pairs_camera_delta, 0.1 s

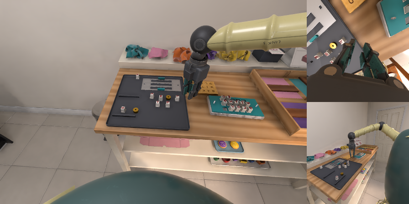R 167 -45 613, 1 69 73, 58 59 -56, 24. Camera 1354, 0 -68 -73

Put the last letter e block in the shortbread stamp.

position x=-63 y=-9 z=+11 rotation rx=+0.0 ry=-12.7 rz=-12.8
